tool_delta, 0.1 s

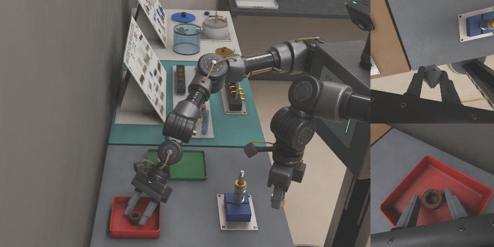R -97 1015 1021, -45 72 -53, -76 0 64, 48. L 261 795 873, 1 100 0, 41 0 91, 30. Camera 1900, 3 56 83, 100 -5 0

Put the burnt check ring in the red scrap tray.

R504500494500500500500 L500500499500500500470
